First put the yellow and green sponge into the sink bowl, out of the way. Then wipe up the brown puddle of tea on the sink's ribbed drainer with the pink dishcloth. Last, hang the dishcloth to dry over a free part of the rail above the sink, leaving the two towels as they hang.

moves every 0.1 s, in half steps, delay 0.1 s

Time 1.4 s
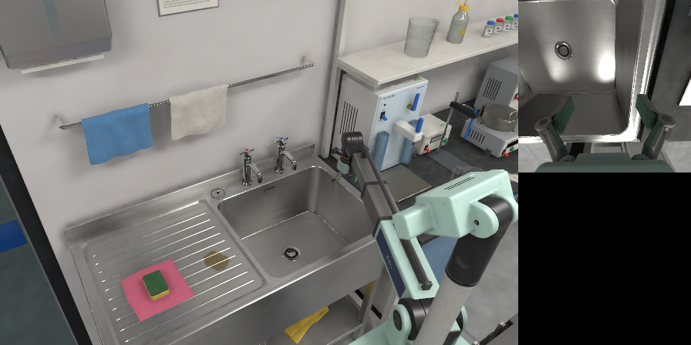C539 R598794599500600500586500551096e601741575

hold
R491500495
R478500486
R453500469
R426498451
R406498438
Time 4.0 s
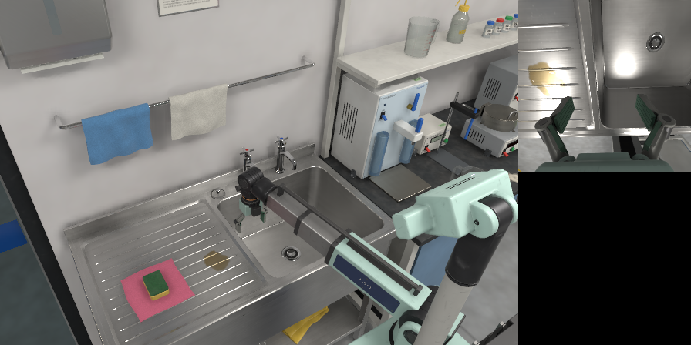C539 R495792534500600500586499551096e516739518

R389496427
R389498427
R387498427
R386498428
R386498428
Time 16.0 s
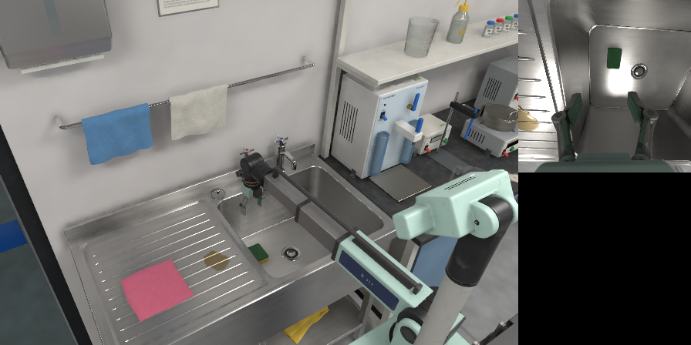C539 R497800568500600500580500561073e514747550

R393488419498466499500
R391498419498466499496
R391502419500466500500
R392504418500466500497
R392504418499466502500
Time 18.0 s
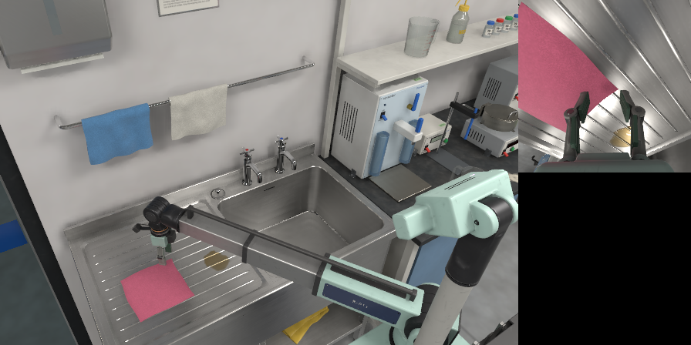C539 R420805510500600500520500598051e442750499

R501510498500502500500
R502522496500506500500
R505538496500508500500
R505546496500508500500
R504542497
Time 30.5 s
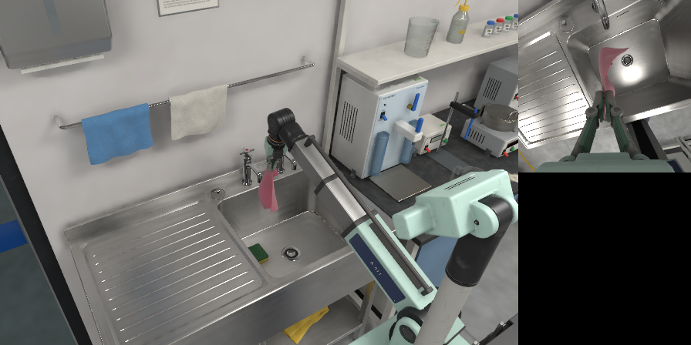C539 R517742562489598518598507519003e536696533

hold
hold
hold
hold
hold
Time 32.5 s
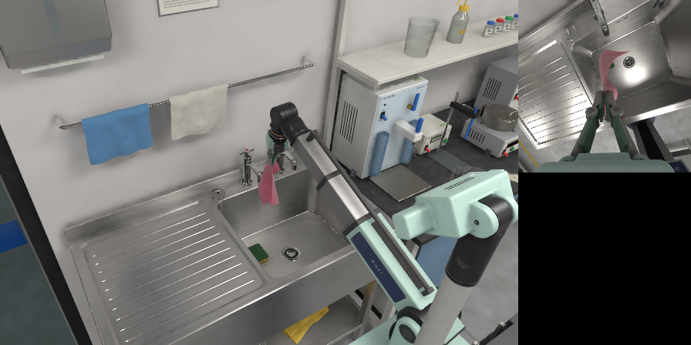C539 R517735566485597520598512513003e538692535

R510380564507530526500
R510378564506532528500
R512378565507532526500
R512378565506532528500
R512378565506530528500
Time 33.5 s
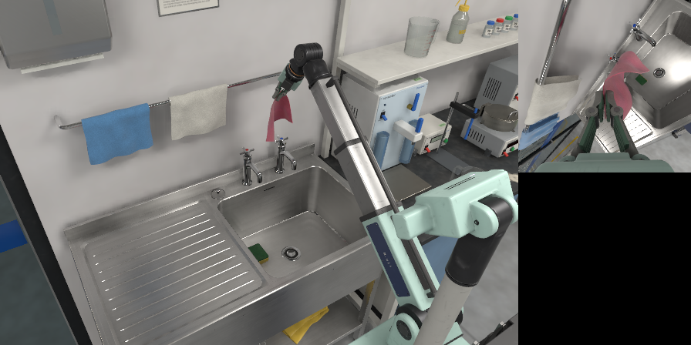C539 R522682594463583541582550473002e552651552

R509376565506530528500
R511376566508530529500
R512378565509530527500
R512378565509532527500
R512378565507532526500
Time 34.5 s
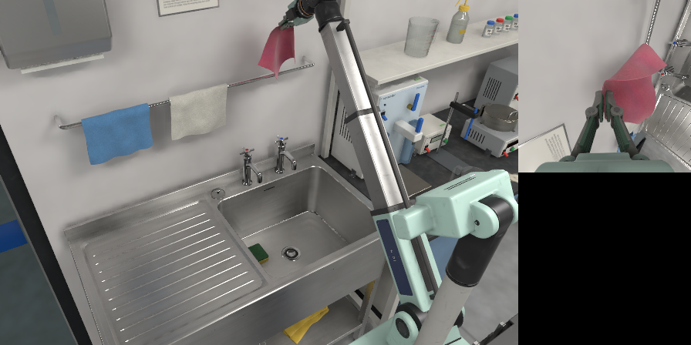C539 R526629623457561566537579451002e557613567

R450474611514510516500
R446520601514504512500
R454558582514502507500
R471588548
R488610519507500504500
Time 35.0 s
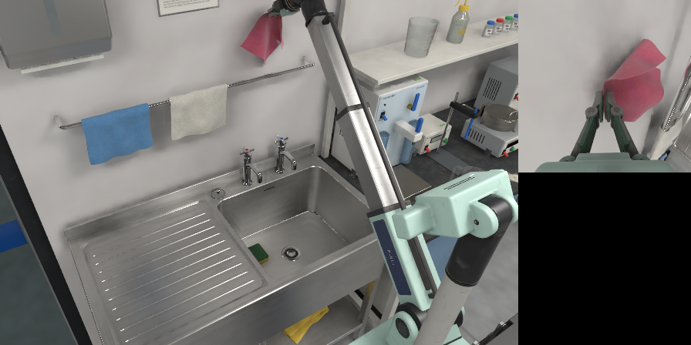C539 R516630645456551574526586456002e549614583

R497620501
R503624495
R503624495504500502500
R505618489
R515604474505500503500
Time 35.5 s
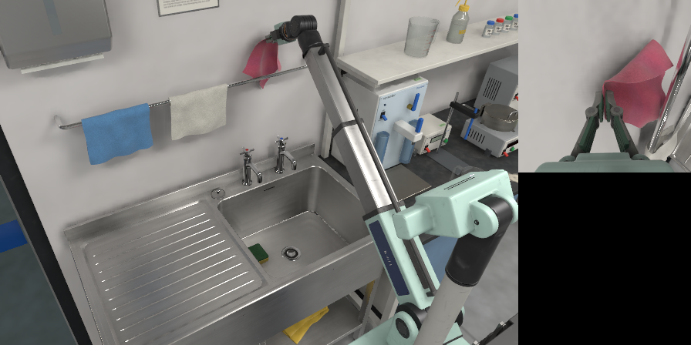C539 R515656645455548576524588459002e549639583

R527586456507500504500
R536566438509500505500
R540552431508500506500
R539552432508500506500
R535562441507500504500
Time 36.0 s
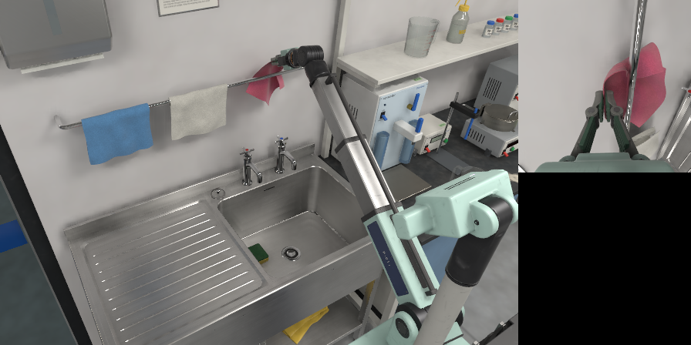C539 R522672634454542578521591464002e555660572

R529572452505500503500
R523578464505500503500
R511580483505500503500
R500576500505500503500
R494566512505500503500
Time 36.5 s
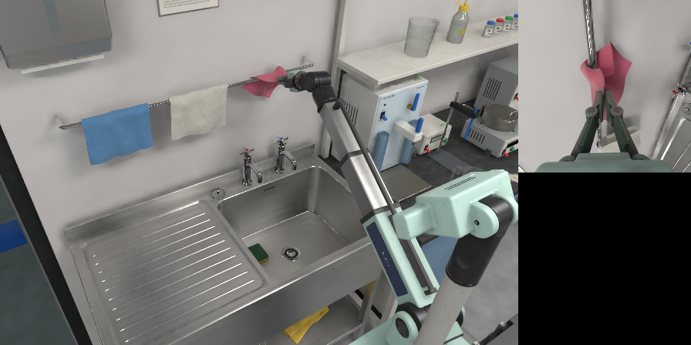C539 R527688626453537580519593468002e562677560

R492552516
R494532512504500502500
hold
hold
hold
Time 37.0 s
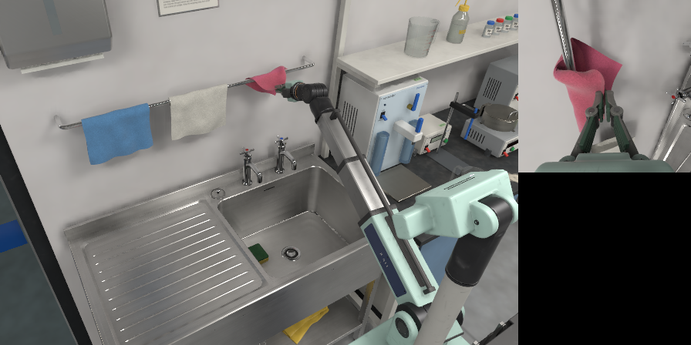C539 R525697629452534581518594471002e561688561

hold
hold
hold
hold
hold
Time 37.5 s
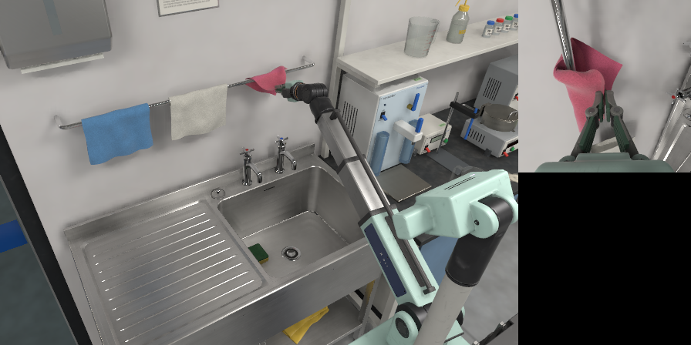C539 R525697628452534581518594471002e561688561

hold
hold
R501496498500500500515
R502494496
R502494496
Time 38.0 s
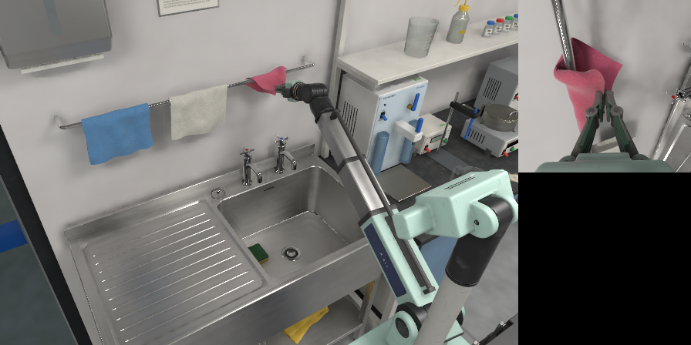C539 R525696628452534581518594471002e561688561

R502496496500500500518
R505500489
R513500480500500500505
R520502465
R526502457500500500509
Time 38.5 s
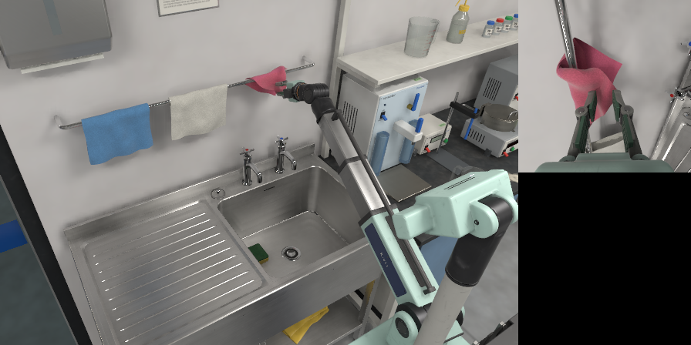C539 R527696626452534581518594471026e562687559

R533502445
R539502432500500500515
R549500417
R555500405500500500518
R557500401
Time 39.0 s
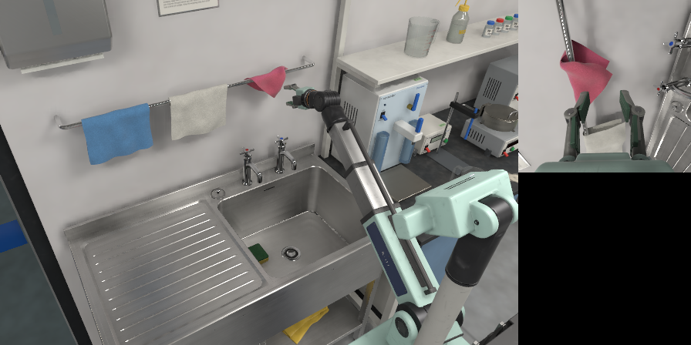C539 R535696612452534581518594471053e569688547

R555500405500500500509
R544502423
R532502447
R516500472
hold
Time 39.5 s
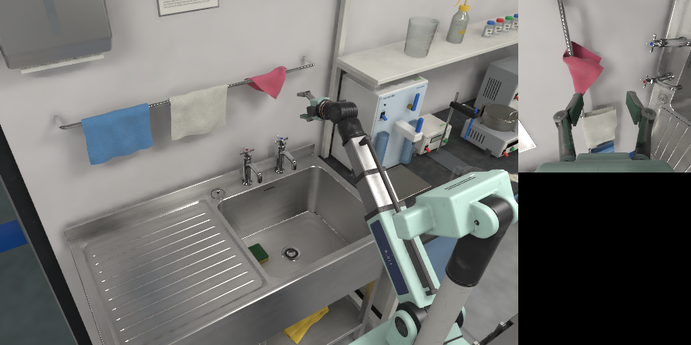C539 R545696595452534581517594471070e579690529

hold
hold
hold
hold
hold
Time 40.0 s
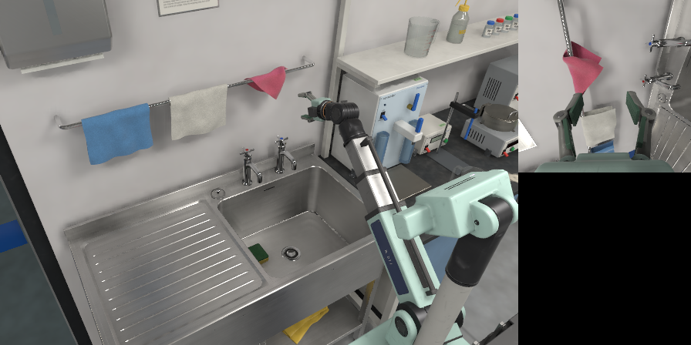C539 R546696594452534581518594471070e580690528

hold
hold
hold
hold
hold
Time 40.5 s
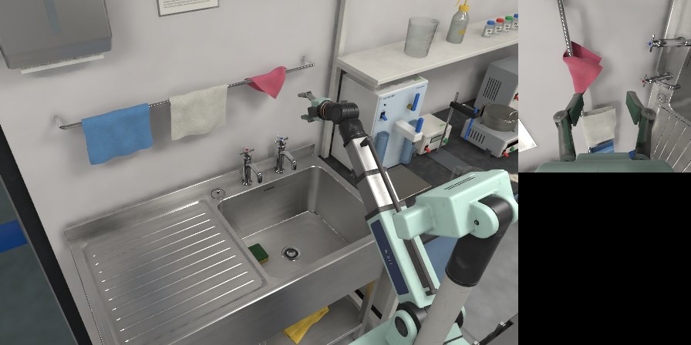C539 R546696594452534581518594471070e580690528

hold
hold
hold
hold
hold
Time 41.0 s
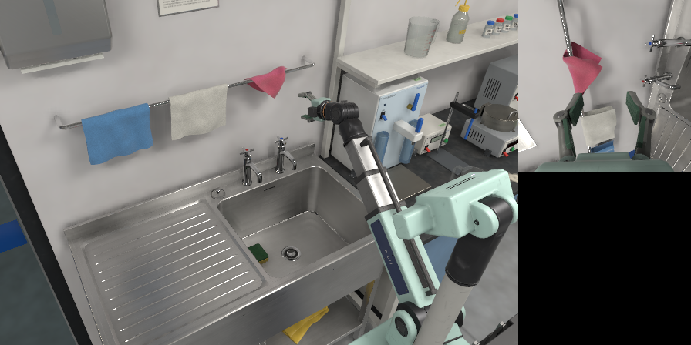C539 R546696594452534581518594471070e580690528

hold
hold
hold
hold
hold
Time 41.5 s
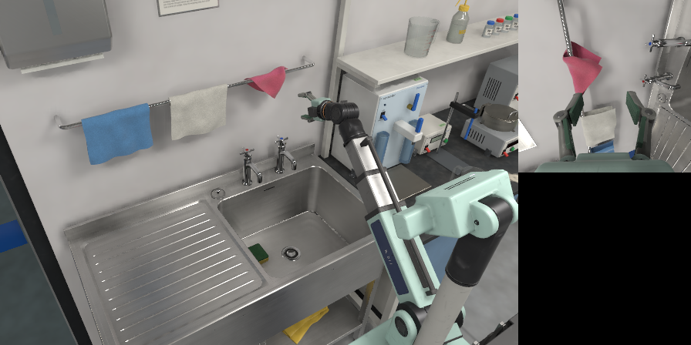C539 R546696594452534581518594471070e580690528

hold
hold
hold
hold
hold
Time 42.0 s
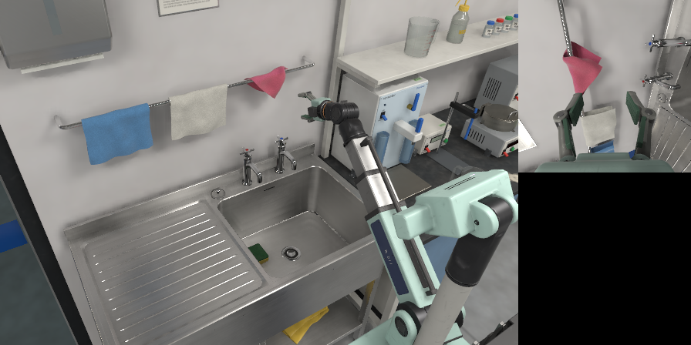C539 R546696594452534581518594471070e580690528

hold
hold
hold
hold
hold
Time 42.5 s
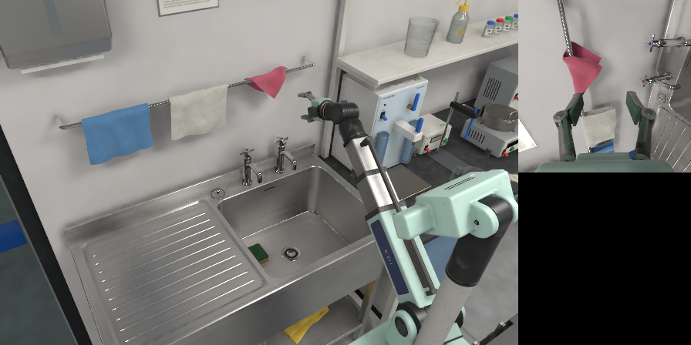C539 R546696594452534581518594471070e580690528

done
